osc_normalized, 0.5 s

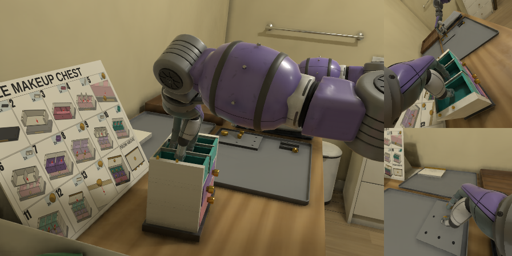R 651 -371 60, -1 55 -84, 100 -1 -2, 15, tips 15 25 124, 15 68 126, 6 44 74, -10 40 66. L 688 158 137, 12 1 -99, -8 100 0, 24, tips 15 -27 124, 21 -66 125, 4 -66 125, -12 -67 122. Base. Camera 499 814 426, 24 -92 -32, -95 -28 9

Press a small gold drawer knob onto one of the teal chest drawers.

[-0.004, -0.189, -0.029, 0.007, -0.014, 0.001, 0.68, 0.000, 0.000, 0.000, 0.000, 0.000, 0.000, 0.000, 0.000, 0.000, 0.000, 0.000, 0.000, 0.000, 0.000, 0.000, 0.000, 0.000, 0.000, 0.50, 0.000, 0.000, 0.000, 0.000, 0.000, 0.000, 0.000, 0.000, 0.000, 0.000, 0.000, 0.000, 0.000, 0.000, 0.000]
